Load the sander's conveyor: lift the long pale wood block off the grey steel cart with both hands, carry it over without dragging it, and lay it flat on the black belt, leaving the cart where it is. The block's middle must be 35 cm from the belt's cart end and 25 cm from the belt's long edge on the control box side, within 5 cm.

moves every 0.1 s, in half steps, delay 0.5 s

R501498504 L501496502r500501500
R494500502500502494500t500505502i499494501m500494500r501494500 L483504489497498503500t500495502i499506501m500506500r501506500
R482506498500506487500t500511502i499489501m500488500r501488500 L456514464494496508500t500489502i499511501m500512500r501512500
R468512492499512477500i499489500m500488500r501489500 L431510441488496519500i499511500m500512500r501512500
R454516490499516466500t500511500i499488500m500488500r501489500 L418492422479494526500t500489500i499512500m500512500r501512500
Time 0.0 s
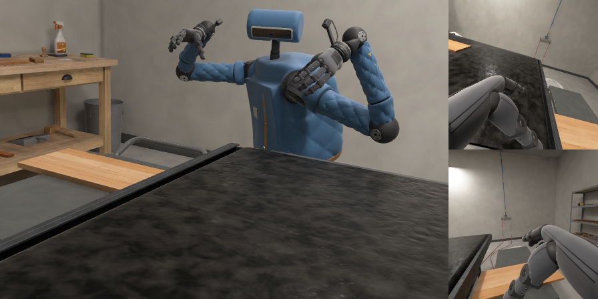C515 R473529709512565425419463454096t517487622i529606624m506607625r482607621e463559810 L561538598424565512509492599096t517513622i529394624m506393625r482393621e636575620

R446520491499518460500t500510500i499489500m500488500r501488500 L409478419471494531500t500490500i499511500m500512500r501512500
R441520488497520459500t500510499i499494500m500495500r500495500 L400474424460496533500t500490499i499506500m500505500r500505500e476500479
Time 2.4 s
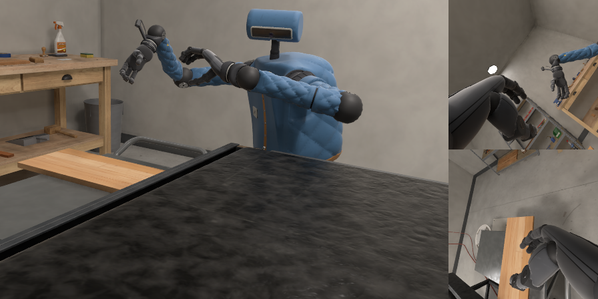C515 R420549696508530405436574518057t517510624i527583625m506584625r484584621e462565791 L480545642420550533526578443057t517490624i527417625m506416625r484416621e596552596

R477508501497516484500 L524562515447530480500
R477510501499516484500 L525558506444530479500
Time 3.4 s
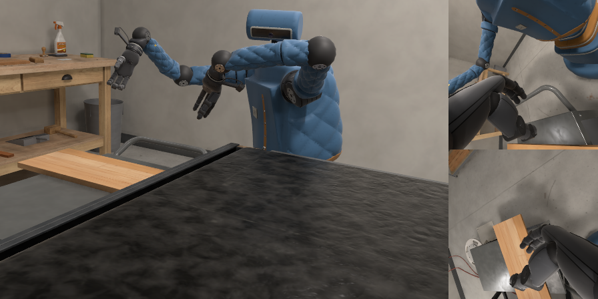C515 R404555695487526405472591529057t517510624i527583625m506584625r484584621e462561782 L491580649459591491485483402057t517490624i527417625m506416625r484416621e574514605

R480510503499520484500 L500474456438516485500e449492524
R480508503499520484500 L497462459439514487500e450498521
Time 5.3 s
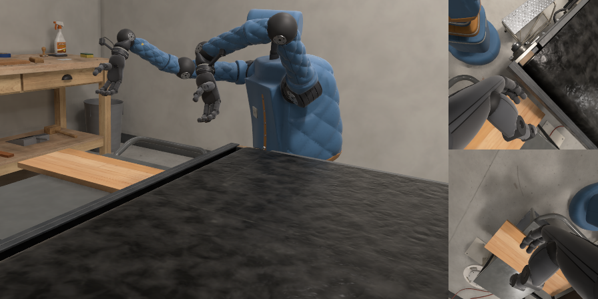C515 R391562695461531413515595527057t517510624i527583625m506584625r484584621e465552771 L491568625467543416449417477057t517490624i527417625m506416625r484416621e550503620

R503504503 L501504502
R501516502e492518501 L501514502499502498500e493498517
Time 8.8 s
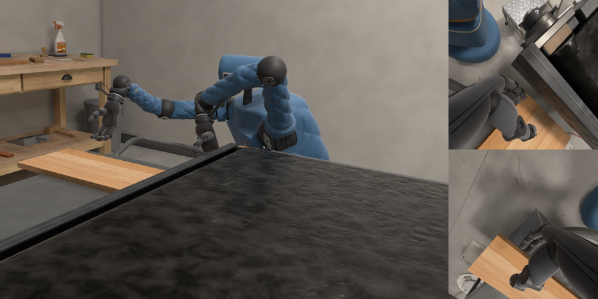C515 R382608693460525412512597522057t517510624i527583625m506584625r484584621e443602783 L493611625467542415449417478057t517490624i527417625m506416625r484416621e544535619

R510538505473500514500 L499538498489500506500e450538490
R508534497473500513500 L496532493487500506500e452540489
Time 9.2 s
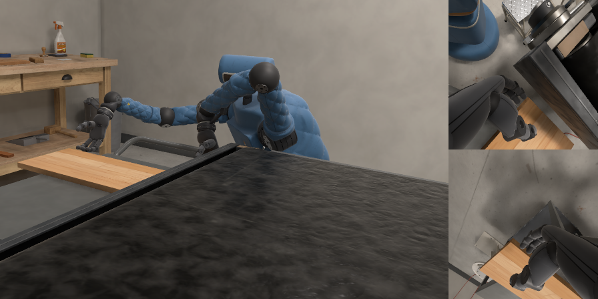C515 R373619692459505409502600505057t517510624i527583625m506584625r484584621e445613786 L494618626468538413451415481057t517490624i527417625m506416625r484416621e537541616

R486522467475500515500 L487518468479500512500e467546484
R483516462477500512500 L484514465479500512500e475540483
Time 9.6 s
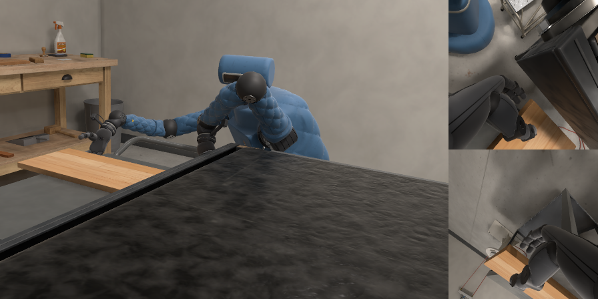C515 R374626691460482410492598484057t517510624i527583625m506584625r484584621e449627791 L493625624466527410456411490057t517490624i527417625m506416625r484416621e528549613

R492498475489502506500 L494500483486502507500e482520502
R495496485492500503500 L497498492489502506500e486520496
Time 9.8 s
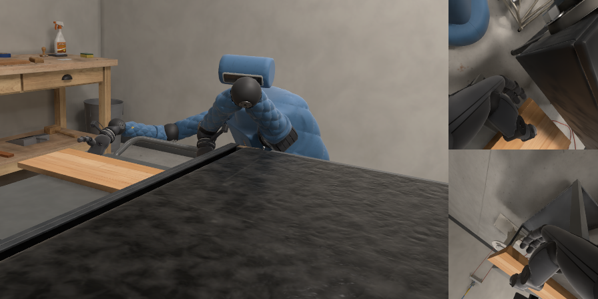C515 R372629688461472412487596475057t517510624i527583625m506584625r484584621e451631787 L492627621465518408460408497057t517490624i527417625m506416625r484416621e524553612

R501496496496500501500
L501498502
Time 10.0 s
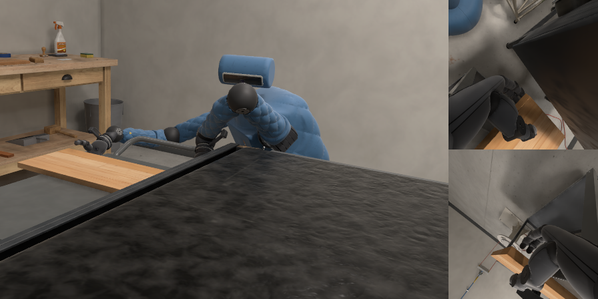C515 R369630683463463415483593467057t517510624i527583625m506584625r484584621e452633781 L490628617465509407464407504057t517490624i527417625m506416625r484416621e522556611

hold
hold
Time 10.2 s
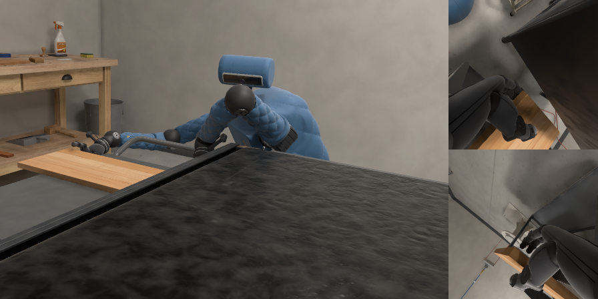C515 R368630680463458417480591463057t517510624i527583625m506584625r484584621e453633777 L489629615464503407467406510057t517490624i527417625m506416625r484416621e521558611

R501496497t500505500i500495500m500495500r500495500 L499498496t500495500i500505500m500505500r500505500
R499496492 L497498492
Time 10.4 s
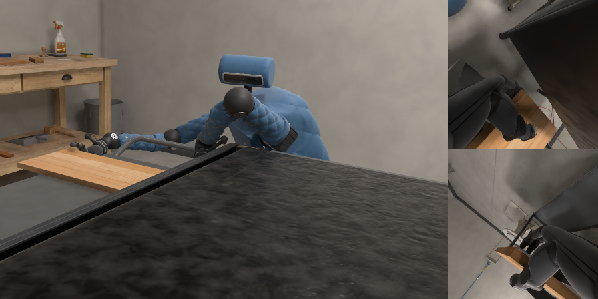C515 R368630679464456418480590461057t517510624i527583625m506584625r484584621e453633775 L489629614464500407468406512057t517490624i527417625m506416625r484416621e520559611

R499494492i500495500m500495500r500495500 L497496492i500505500m500505500r500505500
R499496496t500504500i500495500m500495500r500495500 L498496494t500496500i500505500m500505500r500505500
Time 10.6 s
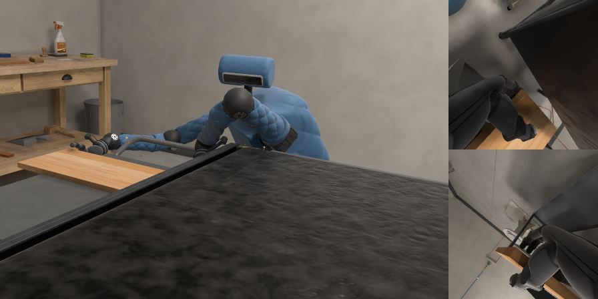C515 R368630679464456418480590461057t517510624i527583625m506584625r484584621e453633775 L489629614464500407468406512057t517490624i527417625m506416625r484416621e520559611

Rt500504500i500495500m500495500r500495500 Lt500496500i500505500m500505500r500505500
R504496501t500504500i500495500m500495500r500495500 Lt500496500i500505500m500505500r500505500
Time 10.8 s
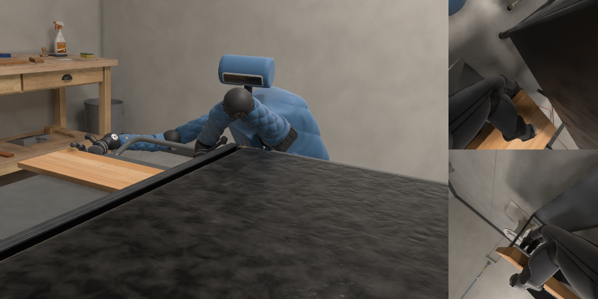C515 R367630679464457418480590462055t517511624i527582625m506583625r484583621e453633774 L489629614464500407468406512055t517489624i527418625m506417625r484417621e520559610

Rt499500500i500495500m500495500r500495500 Lt500496500i500505500m500505500r500505500
Rt500498500i500495500m500495500r500495500 Lt500496500i500505500m500505500r500505500
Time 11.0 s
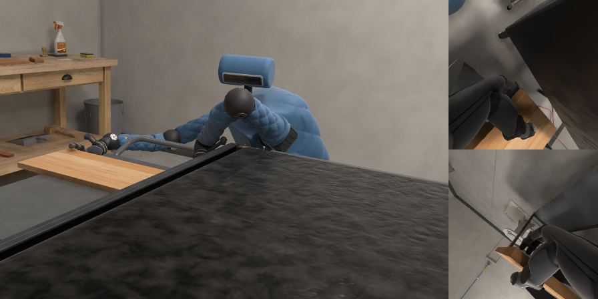C515 R367629678464457418480590461048t517515624i526578625m506579625r485579621e453632773 L488629613464501407467406512048t517485624i526421625m506421625r485421621e521559610

Rt500498500i500495500m500495500r500495500 Lt500496500i500505500m500505500r500505500
Ri500495500m500495500r500494500 Lt500496500i500505500m500505500r500505500
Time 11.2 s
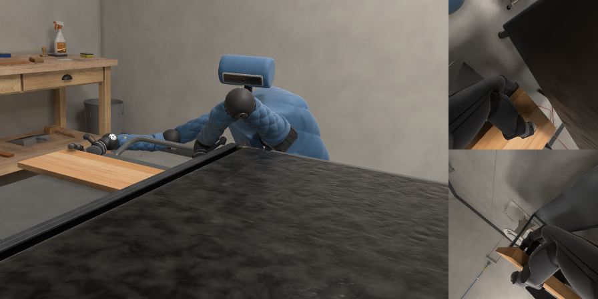C515 R367630677464457418480590461042t517517624i526575625m506575625r485576621e453632772 L488629612464501407467406512042t517483624i526425625m506424625r485424621e521559610

Ri500495500m500495500r501494500 Lt500495500i500505500m500505500r500505500
Ri500495500m500495500r501494500 Lt500495500i500501500m500505500r500505500
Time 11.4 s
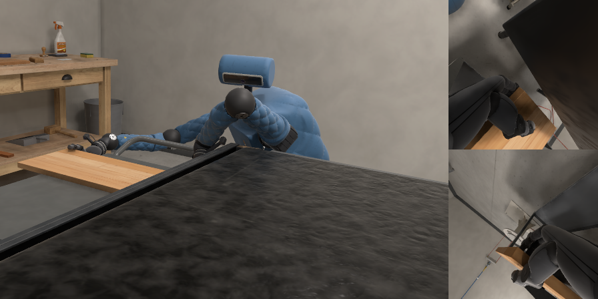C515 R367629677464457418480590461038t517518624i526572625m506572625r485573621e453632772 L488629612464501407468406512037t517481624i526428625m506428625r485427621e521559610

Ri500495500m500495500r501494500 Lt500495500i500499500m500505500r500505500
Ri500499500m500494500r501494500 Lt500495500m500505500r500505500
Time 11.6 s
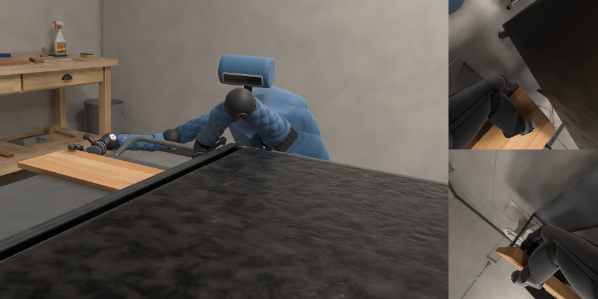C515 R367630677464457418480590462036t517516624i526569625m506569625r485570621e453632772 L488629612464501407468406512031t517478624i526431625m506431625r485430621e521559610

Rt500510499i500496499m500498499 Lt500495500m500505500r500505500
Rt501524495i499490496m500496497r500496499 Lt500497500m500506500r500505500
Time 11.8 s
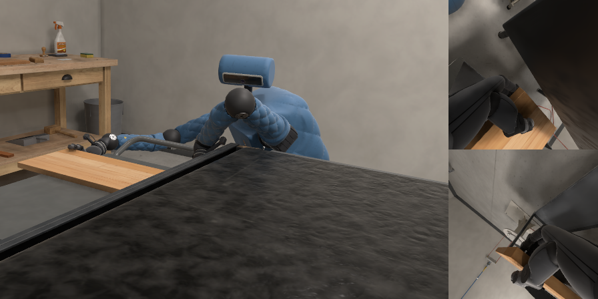C515 R367630677464457418480590462034t517516624i525566625m506566625r486566621e453632772 L488629612464501407468406512026t517476624i525433625m506434625r486433621e521559610

Rt503534490i499483493m500492495r500495498 Lt500493498i500505499m500502499r500502500
Rt503532490i498481492m500489495r501492497 Lt502480493i499512496m500505496
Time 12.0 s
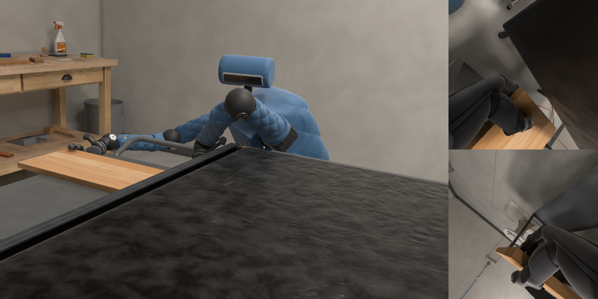C515 R367630677464457418480590462032t517516624i525564625m506564625r486562621e453632772 L488629612464501407468406512022t517473624i525432625m506437625r486437621e521559610

Rt502526492 Lt503469487i499518494m500509495
R503496503r501491497 Lt504467485i498519493m500511494
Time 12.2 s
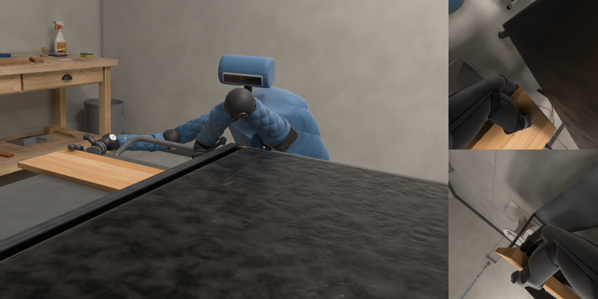C515 R367630677464457417480590462029t517517624i525563625m506562625r486560622e453632772 L488629612464501407468406512019t517471624i525432625m506440625r486440621e521559610

R503490503 L503490501i498519494m500511495r500501500
R505480502 L503482501
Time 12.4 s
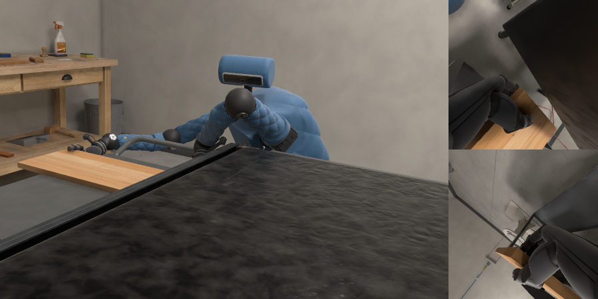C515 R367630677464458417480591463021t517526622i525562624m506563624r486560622e453631772 L488629612464501407468406512018t517470624i525432625m506440626r486442621e521559610

R505464502491500503500 L503468501498498501500t503470486i498520493m500512495
R506444504 L503452501496498501500i498521493
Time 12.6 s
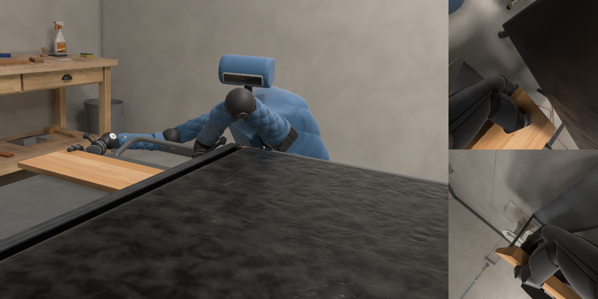C515 R367629677463459416480591464019t517527621i525562624m506563624r486560622e452631772 L488629612464500407468406512015t517468623i525434624m506440624r486442621e522559610

R506422504 L503438503
R505408502487502506500 L505428502496502499500
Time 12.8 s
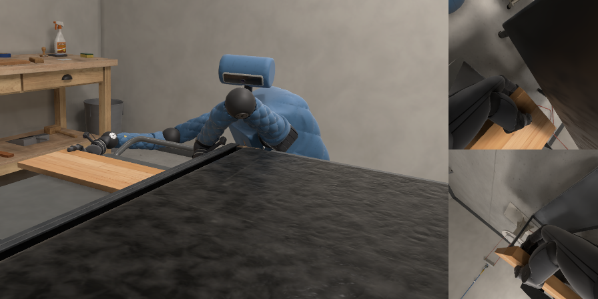C515 R366629677463460416481592465019t517527621i525562624m506563624r486560622e452630773 L488628612464501407468406511014t517467623i525433624m506440624r486442621e522559609

R504414501 L504434501
R503428503487500505500 L503446501496500501500
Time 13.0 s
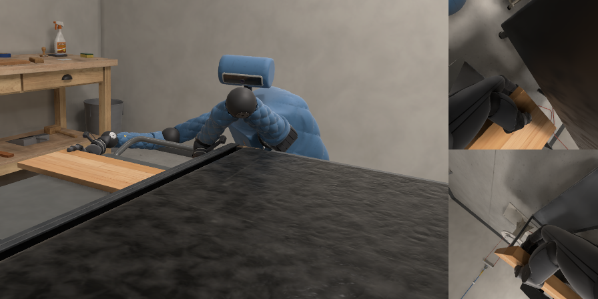C515 R366629677463461416481592465018t517528621i525563624m506563624r486560622e452630773 L488626612465501407468406511014t517466623i525432625m506439625r487443621e523557609

R504454505t502522493i498480492r501490496 L501468502
R504470505
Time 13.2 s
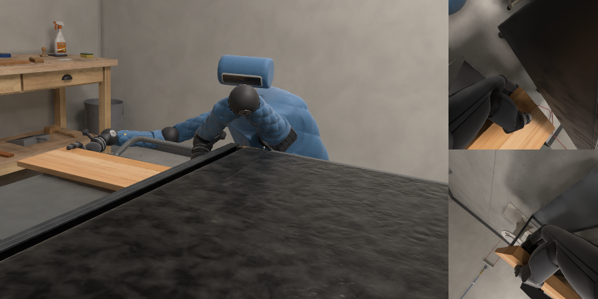C515 R366624677463461416481592466018t517529621i525563624m506564624r486560622e450628774 L488620612465501406468406511014t517466623i525433625m506439625r487443621e527554610

hold
L503494503
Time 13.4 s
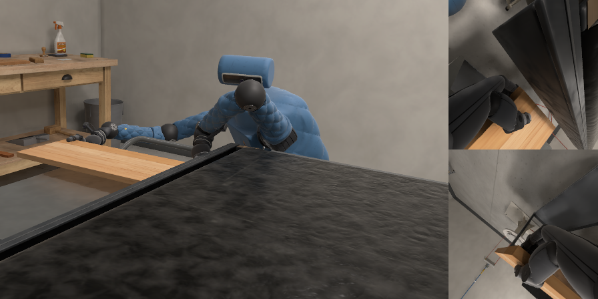C515 R367616677463460416480592465018t517529621i525563624m506564624r486560622e449624775 L488613612464500407468406512014t517466623i525432625m506439625r487443621e531551610

R504476505 L503488503
R503454508492502503500 L498468501501502497500
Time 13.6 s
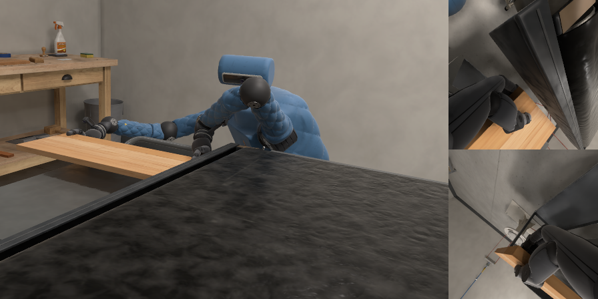C515 R367612677463459416480591464018t517529621i525563624m506564624r486560622e449623775 L488610612464500407469406512014t517466623i525432625m506439625r487443621e533549610

R502428512496504499500 L492442496504504494500e529494492
R508398516499506498500 L492416490508506493500t504471487m500514493
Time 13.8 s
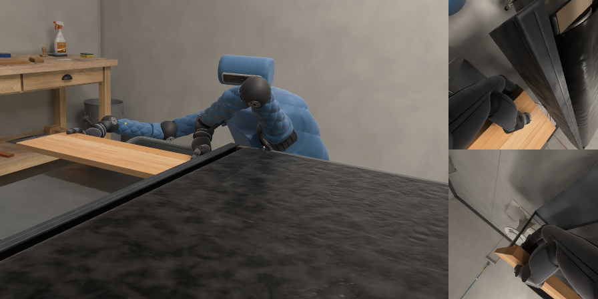C515 R366613677463459416481591464018t517529621i525563624m506564624r486561622e449623775 L488610612464500407469406512014t517466623i525432625m506439625r487443621e533549610

R514386516501508497500t501521494m500487495 L494402483508506493500
R527382512498510501500 L504398473506508494500e566478501
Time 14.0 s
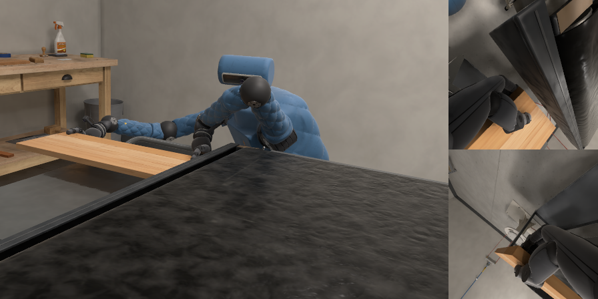C515 R366612677463460416481591464018t517529621i525563624m506564624r486560622e449623775 L488610612464499407469406512014t517466623i525432625m506439625r487443621e533549610

R539390508494510502500 L512402466505510496500e574476506
R546402503494510502500 L519412462501512497500e575480508
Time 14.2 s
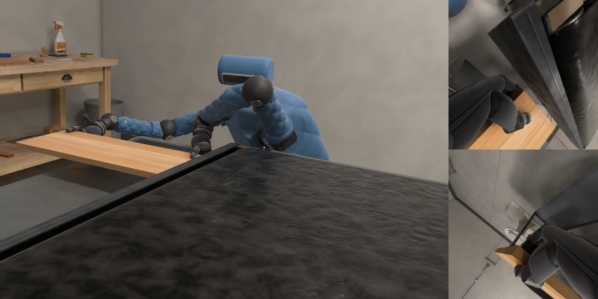C515 R366607678462462416482593467018t517529621i525563624m506564624r486560622e447619776 L487605612463503407467406510014t517466623i525432625m506439625r487443621e538548609

R547414501492510503500 L523426462499512498500e566488509
R542430498491508503500 L521442469499508498500e548496505
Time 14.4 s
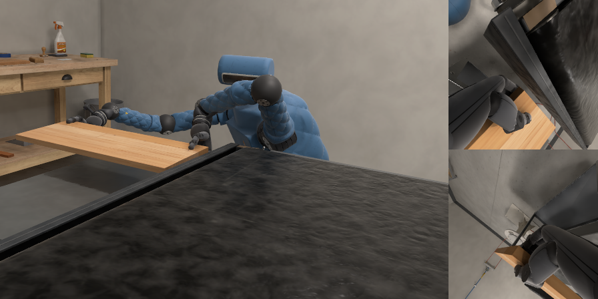C515 R367597680458467415483595472018t517529621i525563624m506564624r486560622e445612778 L486595610461508408465406507014t517466623i525433625m506439625r487443621e545546608

R532446500491506503500 L516456478497506499500e529498505
R518464502 L509472489e512496504
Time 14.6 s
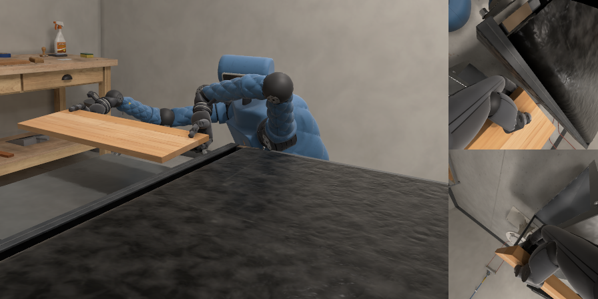C515 R371587680455470416483595475019t517528621i525563624m506564625r486560622e444607780 L487585606458511410464407505014t517466623i525433625m506439625r487443621e554544608

R508478504489502506500 Le497496503
hold
